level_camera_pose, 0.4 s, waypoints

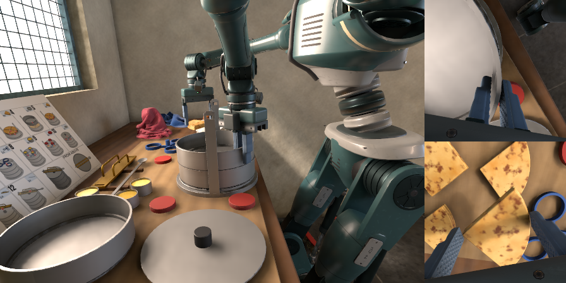R -61 179 913, -1 100 0, -94 -1 -34, 87. L 62 206 559, 0 100 0, 66 0 -75, 12. Base. Camera 306, -2 28 96, 100 6 0
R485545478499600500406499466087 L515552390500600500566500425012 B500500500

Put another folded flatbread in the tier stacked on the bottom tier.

R485545478499600500406499466077 L516551390501600501567500426022
